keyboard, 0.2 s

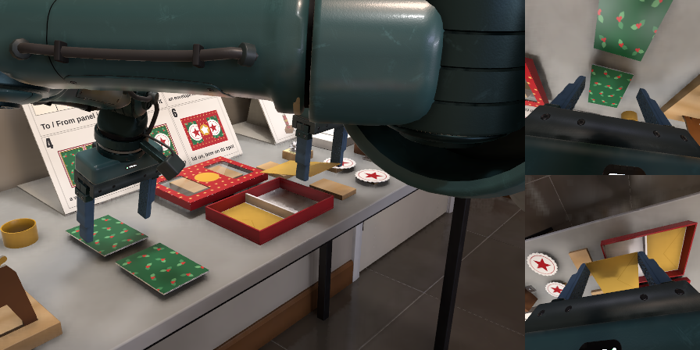R 95 318 837, -6 100 5, -70 -1 -72, 81. L -214 347 695, -20 96 18, -66 0 -75, 88. Base. Camera 398, 0 37 93, 100 1 0

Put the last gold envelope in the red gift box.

R> a18 f1 s11 k2 l2 x4
